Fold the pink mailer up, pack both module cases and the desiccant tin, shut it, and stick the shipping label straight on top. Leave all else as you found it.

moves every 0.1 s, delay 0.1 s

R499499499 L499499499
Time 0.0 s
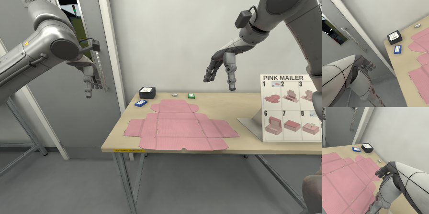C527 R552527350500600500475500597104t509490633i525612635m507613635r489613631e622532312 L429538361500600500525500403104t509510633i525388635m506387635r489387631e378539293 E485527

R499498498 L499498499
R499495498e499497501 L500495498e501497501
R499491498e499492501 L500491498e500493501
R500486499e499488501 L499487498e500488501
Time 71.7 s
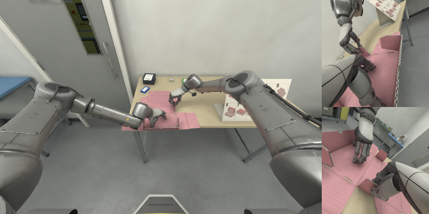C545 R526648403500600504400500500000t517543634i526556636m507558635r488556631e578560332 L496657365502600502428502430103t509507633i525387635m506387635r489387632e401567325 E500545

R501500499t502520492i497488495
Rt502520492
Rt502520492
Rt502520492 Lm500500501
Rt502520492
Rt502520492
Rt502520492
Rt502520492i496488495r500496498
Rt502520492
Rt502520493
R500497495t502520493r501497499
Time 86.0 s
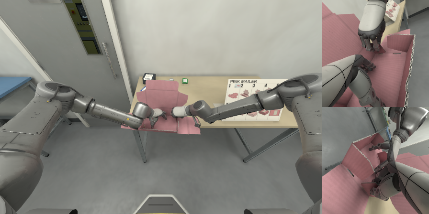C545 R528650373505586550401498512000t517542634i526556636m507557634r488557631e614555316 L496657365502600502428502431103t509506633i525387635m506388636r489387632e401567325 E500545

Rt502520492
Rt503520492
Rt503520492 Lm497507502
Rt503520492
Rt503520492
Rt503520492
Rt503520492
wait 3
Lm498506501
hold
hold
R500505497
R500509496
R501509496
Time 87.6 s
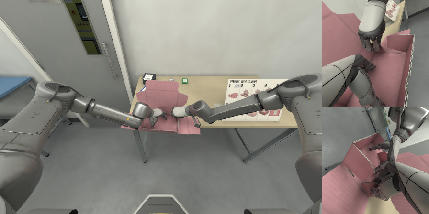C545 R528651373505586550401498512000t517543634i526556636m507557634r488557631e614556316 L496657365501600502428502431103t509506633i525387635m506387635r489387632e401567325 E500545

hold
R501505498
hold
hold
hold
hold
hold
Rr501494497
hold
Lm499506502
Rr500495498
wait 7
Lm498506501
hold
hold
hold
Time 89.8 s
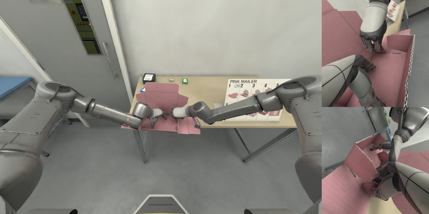C545 R528651373505586550401498513000t517543634i526556636m506557634r489557631e614556316 L496657365501600502428502431103t509506633i525387635m507387635r489387632e401567325 E500545

hold
hold
hold
hold
hold
hold
Rt505520492m499496498
hold
hold
hold
hold
Lm498507502
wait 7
Rt505521492
hold
hold
hold
hold
hold
hold
Rt505521492
Rt505521492 Lm498506501
Rt506521492
Rt506521492
Rt506521492
Rt505521492
Rt506521492
Rt506521492
Rt506521492
Rt506521492
Rt506521492
Rt506521492
Rt506521492 Lm498506502
Rt506521492
Rt506521492
Rt506521491
Rt506521491
Rt505521492 L497496499
Rt505521492 L497475499e502470505
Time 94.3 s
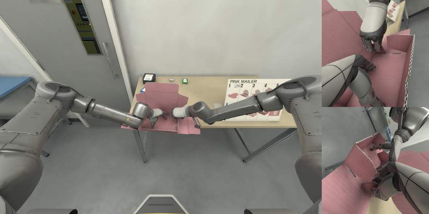C545 R528651373505586550401498513000t517543634i526556636m506557634r489557631e614556316 L496657365501600501428502430102t509506633i525387635m505389636r489387632e401566325 E500545

Rt505521492 L499454500t500502500e502452506
Rt506521492 L501442500t499504500m501497499e501444503
Rt506521492 L503445499501504501500t500502501i500503501m502497499r500502500e502448501
Rt506521492 L505451500504510502500m502498499
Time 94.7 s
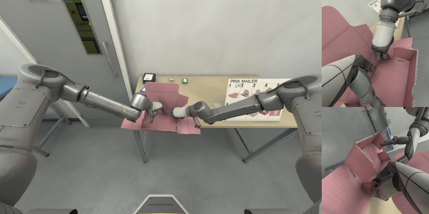C545 R528651372505586550401498513000t517543634i526556636m506557634r489557631e614556316 L496634365500600502426502433104t509509633i525389635m506390636r489388632e400547326 E500545

Rt506521492 L507461501506515503500t501496500m501501499r500502500
Rt506521492 L508471502507517503500t500498500m500499499r500503500
Rt506521492 L509478502508518502500t500490502i500506501m500502500r500505500
Rt506521492 L508483502508518502500t500498500i500501500r500501500
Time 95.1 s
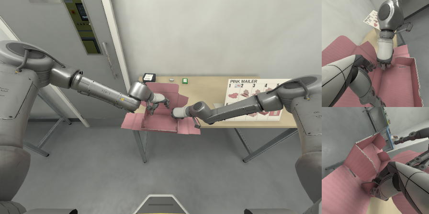C545 R528651372505586550401498513000t517543634i526556636m506557634r489557631e614556316 L499624367498599512414505450097t510505634i525392636m507390635r489392632e402534325 E500545

Rt506521492 L507486502508518503500t501497500i500502499m500505500r500502500
Rt506521492 L508487503508518503500i500502499m500504500r500504500
Rt506521492 L508488502507517502500t500497500m500505500
Rt506521492 L508488502507517502500t500499500i500502500m500501500r500504500
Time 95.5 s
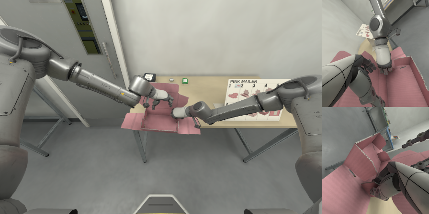C545 R528651372505586550401498513000t517543634i526556636m506557634r489557631e614556316 L502619368499597523404505474089t510501634i525396635m507396635r489396632e406527325 E500545

Rt506521492 L507487502508517502500t500491501i500505501m500503500r500505500
Rt506521492 L507487502508518502500t500501500i500501500m500501500r500500499
Rt506521492 L507490508506515502500t500499500i500503500m500504500r500501500
Rt506521492 L505495520503508501500t499502500i500499500m500501500r500502500
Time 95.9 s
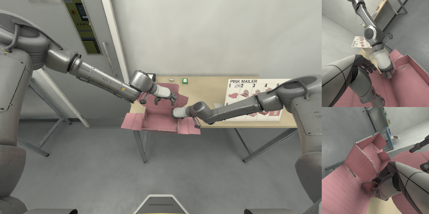C545 R528651373505586550401498513000t517543634i526556636m506557634r489557631e614556316 L506614371503594534400504500083t511498635i525399636m506399635r489399631e411519325 E500545

Rt506521492 L504500531t500487500i500506501m500504500
Rt506521492 L503502535t500503499i500500499m500501500r500501500
Rt506521492 L503505534t500502499i500501499m500501500
Rt506521492 L503508533t499496500i500501500m500503500
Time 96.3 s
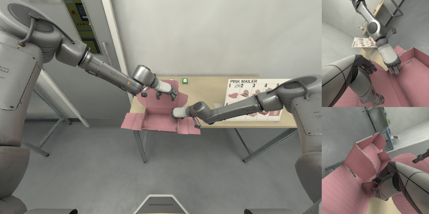C545 R528651373505586550401498513000t517543634i526556636m506557634r489557631e614556316 L507614384504594533400504501080t511497634i525401635m506401635r490401631e421517327 E500545

Rt506521492 L502507522t501481500i500509501m500506500r499500500
Rt506521491 L499499499t500501500i501500500m500499500
Rt506521491 L496493479t499508499i500497499m500497500
Rt506521492 L495491470501499500500
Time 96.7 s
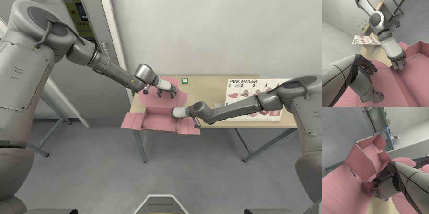C545 R528651372505586550401498513000t517543634i526556636m506557634r489557631e614556316 L507614384504594534400504500076t511494634i525402635m506402635r489401631e422517327 E500545

Rt505521492 L496493469r498500500
Rt505521492 L497496469
Rt506521492 L494498473498498498500t500503500i500498500m500497500r500498500
Rt506521492 L487500481495493493500i500497500r501497500
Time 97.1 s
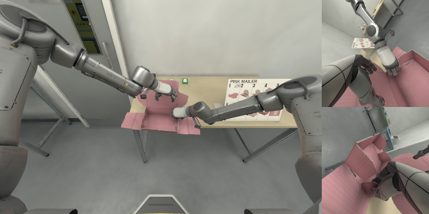C545 R528651372505586550401498513000t517543634i526556636m506557634r489557631e614556316 L505613373505594533400506498082t511498634i525400635m506400636r488399631e412519325 E500545

Rt506521492 L480501489493488490500i500498500m500498500r501498500
Rt506521492 L476502493492486488500t499504500i500496500m500496500r500496500
Rt506521492 L477502493492486488500t500502500i500498500m500498500r500498500
Rt506522492 L478502493492486488500t499505500i500495500m500495500r500495500
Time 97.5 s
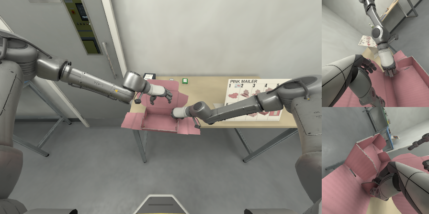C545 R528651372505586550401498513000t517543634i526556636m506557634r489557631e614556316 L497613370513596525404519480089t510501634i525397635m507397636r489396631e394532321 E500545

Rt506522491 L478502493492486488500t500502500i500498500m500498500r500498500
Rt506522491 L478502493492486487500t499504500i500496500m500495500r500495500
Rt506521491 L477502493493486487500t500502500m500498500r500498500
L478502492493486488500t499505500i500498501m500495500r500495500
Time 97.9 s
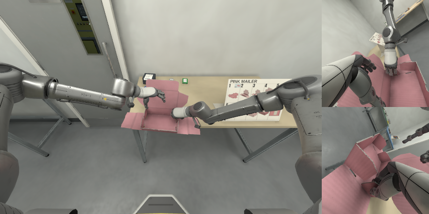C545 R528651372505586550401498513000t517543634i526556636m506557634r489557631e614556316 L488614367527595518416532456098t509506634i525391635m507392636r489391631e379548312 E500545

L479503493493486488500t500502500i500498501m500498500r500498500
L481504493492486488500t499504499i500496499m500495499r500495499
L483505492492486487500t500502499i500498499m500498499r500498500
L485505492493486487500t499505498i500493497m500495498r500495498e484536475
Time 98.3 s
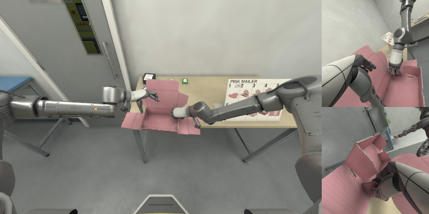C545 R528651372505586550401498513000t517543634i526556636m506557634r489557631e614556316 L480615364539591514433539437104t509510633i525391636m507387635r488386631e368562301 E500545

L487507491493486488500t500502499i500495498m500498499r500499500e487538475
L490508491492486488500t500504498i500488495m500495498r500496498
L492510491492486488500t499506497m500494497r500494497
L493510492493486488500t499505497i500490495
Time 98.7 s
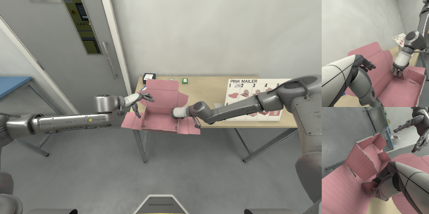C545 R528651373505586550401498513000t517543634i526556636m506557634r489557631e614556316 L476618361551585514454541421104t508516630i524384633m507381632r488380628e363577290 E500545

L494510491493486487500t500501499i500497498m499500500r500499499
L495510490492486487500t500502498i501495496m500498499r500498498
L496511490492486488500t500503498i501494496m500497498r500497498
Rt506522492 L496511491493486488500i500494496
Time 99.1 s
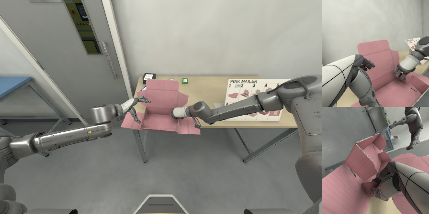C545 R528651373505586550401498513000t517543634i526556636m506557634r489557631e614556316 L474622357562577516478537410104t508519628i525379630m506378630r488377626e363594279 E500545

Rt506522492 L496511491493486488500i500497498
Rt506522491 L496511490493486488500
Rt506522491 L497511490493486488500t500502499i500498498m500498498r500498498
Rt506522491 L497511490492486488500
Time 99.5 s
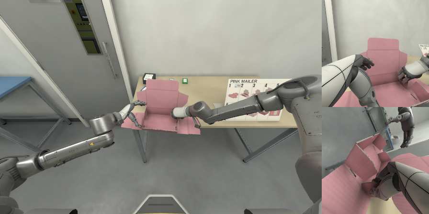C545 R528651373505586550401498513000t517543634i526556636m506557634r489557631e614556316 L472625354570568521499530405104t508520627i525377628m506377629r488376625e367610267 E500545

Rt506522491 L497511491492486488500m500499499
Rt506522491 L498512491493486488500e520532472
Rt506522491 L500517494493487489500t500501500
Rt506522491 L505524501494489491500
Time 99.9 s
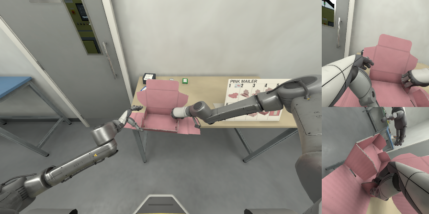C545 R528651373505586550401498513000t517543634i526556636m506557634r489557631e614556317 L471632352576558529524516404104t507521627i525375627m506376628r488375624e375623255 E500545

Rt506522491 L507524505496492493500t500501500
Rt506522491 L505515504
Rt506522491
Rt506522491
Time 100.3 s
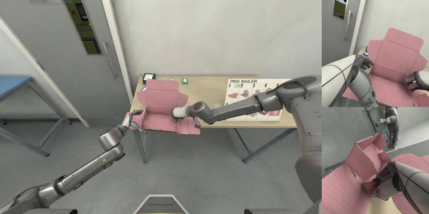C545 R528651373505586550401498513000t517543634i526556636m506557634r489557631e614556316 L473637353577555532530513405104t507522627i525375627m506376628r488375624e382630251 E500545

Rt506522491
Rt506522491
Rt506522491
Rt506522491 L501499500
Rt506522491m501497499 L501499501
Rt506522491
Rt506522491m500497499
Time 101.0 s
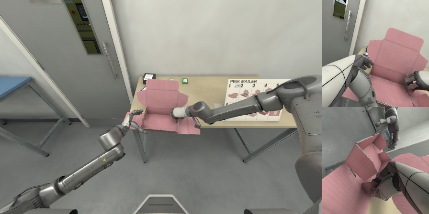C545 R528651373505586550401498513000t517543634i526556636m507557634r489557631e614556316 L473637354577555532530513405104t507522627i525375627m506376628r488375624e382630251 E500545

Rt506522491
Rt506522491 L501500500
Rt506522491 L503507505
Rt506522491 L506513511500501500500
Rt506522491 L513513514
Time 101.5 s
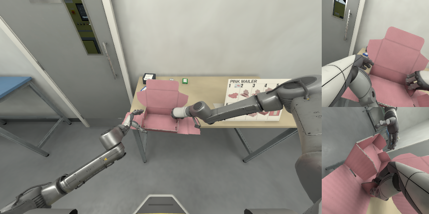C545 R528651373505586550401498513000t517543634i526556636m506557634r489557631e614556317 L475640357577555531529513405104t507522627i525375627m506376628r488375624e384632253 E500545

Rt506522491 L519508514500501500500
Rt506522491 L522504515e518506521
Rt506522491 L521503515
Rt506522491 L517505512r501501501
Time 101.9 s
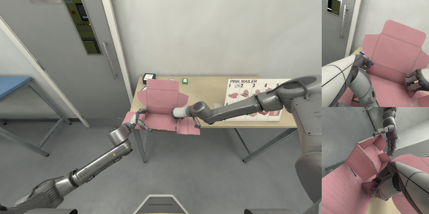C545 R528651373505586550401498513000t517543634i526556636m506557634r489556631e614556316 L483643363578555531528513405104t507522626i525375627m506376628r488374623e391634260 E500545

Rt506522491 L511510507
Rt506522491 L505513504
Rt506522491 L503516503m497499500
Rt506522491 L501514502m496499500
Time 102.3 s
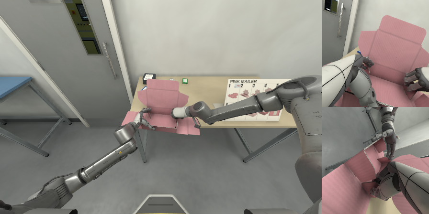C545 R528651373505586550401498513000t517543634i526556636m506557634r489556631e614557317 L486646365577555532528516405104t507522627i526375627m514374627r489373623e396637261 E500545

Rt506522491 Lm492500501r501502501
Rt506522491 Lm490501501r501503502
Rt506522491 L500509501m489502502
Rt506522491 Li498501501m490503502
Rt506522491 L499508502t500497501i498502501m492502501r500506503
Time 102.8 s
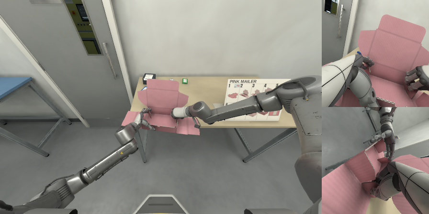C545 R528651374505586550401498513000t517543634i526556636m506557634r489556631e614557317 L486646365577555533528517406104t507522627i526375627m514374627r488373624e397638260 E500545

Rt506522491 L498508503t500493503i498504502m492503501r500507504
Rt506522491 Lt500493502m492503501r500507504
Rt506522491 Lt500494502i498503501m492503501
Rt506522491 L499508501t499495502r501506503
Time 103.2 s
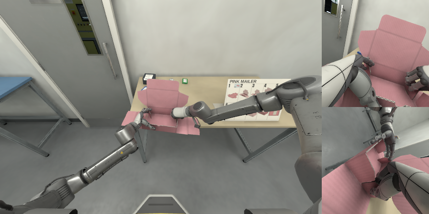C545 R528651374505586550401498513000t517543634i526556636m506557634r489556631e614557317 L485646366577555533528517406104t508518628i526378629m515376628r487375625e397638261 E500545

Rt506522491 Lt499495502i498502501m492503502
Rt506522491 Lt499495501r501506503
Rt506522491 Lt500495501m492503502r501507503
Rt506522491 Lt499495501i499502501
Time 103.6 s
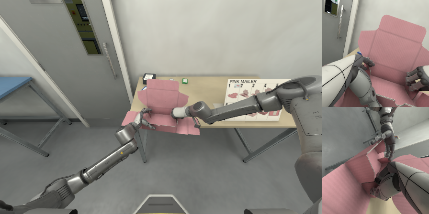C545 R528651374505586550401498513000t517543634i526556636m506557634r489556631e614557317 L485646366577555533529517406104t508517629i526380630m515376628r487376626e397638260 E500545

Rt506522491 Lt499496502
Rt506522491 Lt499496501
R500503499t507525489i496486494m500495498 Lt499496501m491504502r501507503
R500498499t508532484i495482491m500493497r500494497 Lt500496501
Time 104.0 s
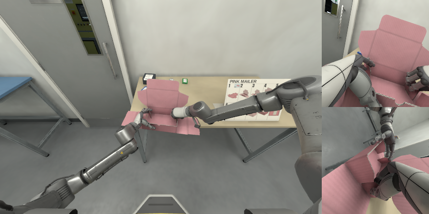C545 R528651374505586550401498513000t517543634i525556636m507557634r489556631e614557317 L485646366577555533529517406104t508516629i526382631m515376629r487376626e397638260 E500545

R500493499t506525489i497486494m500495498r500495498 Lt500498501i498499500m491503502
R500492499t502508497i498495498m499498499r500498499 Lt500499500i498498499
Rt500499500i498500500m499500500r500501500 Lt499500500
Ri499500500m500501500 Li498498499m491503501
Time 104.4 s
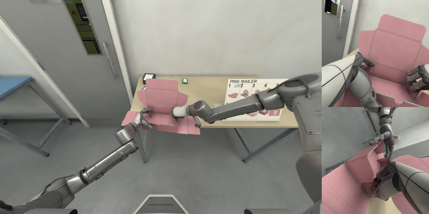C545 R528649373505587550401498513000t517542634i526558636m506558635r489558631e614554317 L485646366577555533528517406104t508517629i526381630m515376629r487377627e397638260 E500545

Rt500499500i500501500
Rm500501500r500501500 L500507500t500500499i498498499m491502501
Rt500497499i500502499m500503499r500503500
Rt500497500i500503499m500503499r500504500
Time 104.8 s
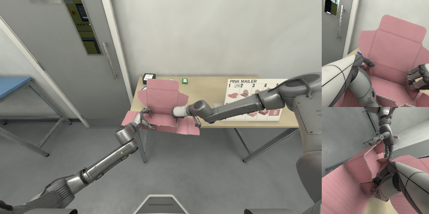C545 R528649373505587549401498513004t517540634i526560636m507561634r489560631e614554317 L485646366577555533528517406104t508518627i526381630m515376629r487377627e396638260 E500545

Rr500503500 Lt500498501m491503502
Ri500503500r500502500 Lt500497502i498499500
Rt500499500i499504500m500502501r500503500
Rt499496500i499506500m500505501r500505500 Lt500497501
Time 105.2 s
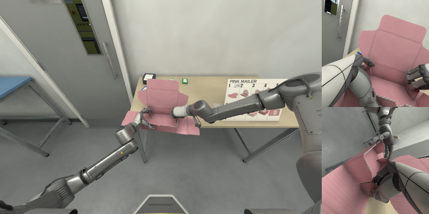C545 R528649373505587550401498513010t516537634i525564635m507563635r489564631e614554317 L485646366577555533528517406104t508518628i526381631m515376629r487377627e396638260 E500545

Ri500504500r500505500
Ri500502500 Lt500499500i498498499
Rm500502500
Rt499496500i500504500m500504500r500504500
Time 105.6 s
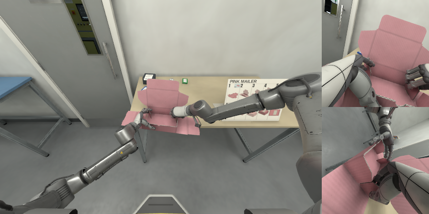C545 R528649373505587550401498513017t516534634i525567635m507568635r489568631e614554317 L485646366577555533528517406104t508518628i526381630m515376629r487377627e396638260 E500545

Rm500505500r500504500
hold
Rt500498500 Lm491502501
Rt500499500i500501500
Rt500499500i500501500m500501500r500501500 Lt499500500
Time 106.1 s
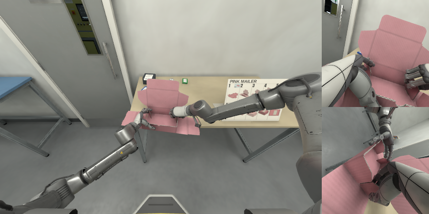C545 R528649373505587550401498513026t515530634i525572635m507572635r489572631e614554317 L485646366577555533528517406104t508518628i526381630m515376629r487377627e396638260 E500545

Rt499496500i500505500m500504500r500505500
hold
hold
hold
hold
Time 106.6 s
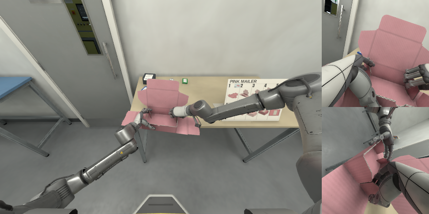C545 R528649373505587550401498513034t514526634i525576635m507576635r489577631e614554317 L485646366577555533528517406104t508519628i526381630m515376629r487377627e396638260 E500545

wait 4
R499500501
hold
R499500501
hold
hold
R499481489
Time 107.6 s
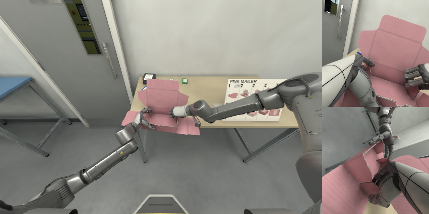C545 R528649373505587549401498513034t514526634i525576635m507576635r489577631e614554317 L485646366577555533528517406104t508519628i526381630m515376629r487377627e396638260 E500545

R499462478e504460496
R503456471499502504500e516462486
R508465472497503508500t500499500i500501500m500501500r500501500
R517481477496505512500t499497500i500503500m500503500r500503500
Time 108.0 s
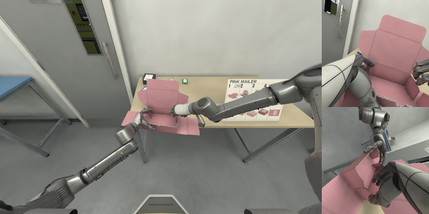C545 R530633362500588548402491516035t514525634i525577635m507577635r489578631e620542312 L485646366577555533528517406104t508519628i526381630m515376629r487377627e397638260 E500545

R523493483495506516500
R527502485494507518500
R528503486494507518500
R527504486495507518500t500497500i500502500m500503500r500502500
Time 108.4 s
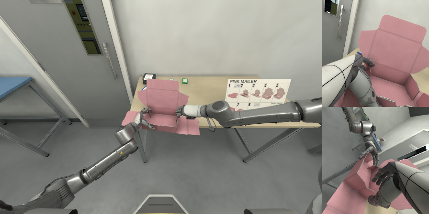C545 R539633356483589542408470527040t514523634i525579635m507579635r489580631e637557293 L485646366577555533528517406104t508519628i526381630m515376629r487377627e396638260 E500545

R526504485495507518500
R527505485495507518500i500502500r500502500
R527505486495507518500
R527506486495507518500t500497500i500502500m500502500r500503500
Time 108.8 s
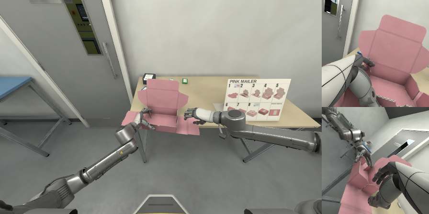C545 R548634351467586538419453536045t514520634i525582635m507582635r489582631e646579268 L485646366577555533528517406104t508519628i526381630m515376629r487377627e396638260 E500545

R528508486496506518500i500502500r500502500
R530515488497503518500
R532524490499499518500
R532534495503494517500
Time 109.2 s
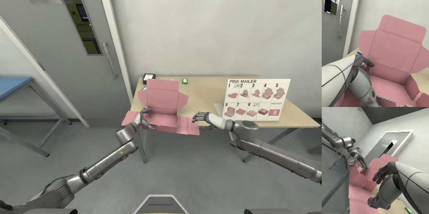C545 R561640345445576536436435540050t513518634i525583635m507584635r489584631e644597248 L485646366577555533528517406104t508519628i526381630m515375629r487377627e396638261 E500545

R529540499505490513500
R517541501504492508500
R504537502502495504500
R490528502
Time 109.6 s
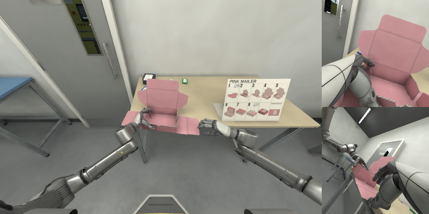C545 R566654346434567534440426531050t513518634i525583635m507584635r489584631e636610247 L485646366577555533528517406104t508519628i526380630m515375629r487377627e396637261 E500545

R481517503
R475507504
R474499504t501503500i500498500m500498500r500498500
R481486502500499500500t500502500i500499500m499500500r500496500
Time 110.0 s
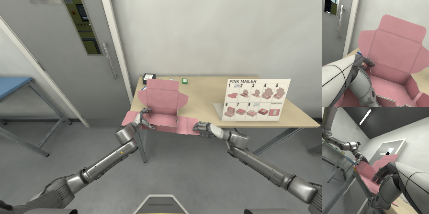C545 R558658347434567533440426531049t513518634i525583635m507583635r489584631e632615250 L485646366577555533528517406104t508519628i526380630m515375629r487377627e396638261 E500545

R492475502501497501500t501509499i499496500m500498500r500494500
R499468510501495502500t501519497i499491499m500495499e505490514
R499468520501494503500t502520496i499490498m500494499e501491524
R497468528502494504500t501522493i499488497m500494498e497492533
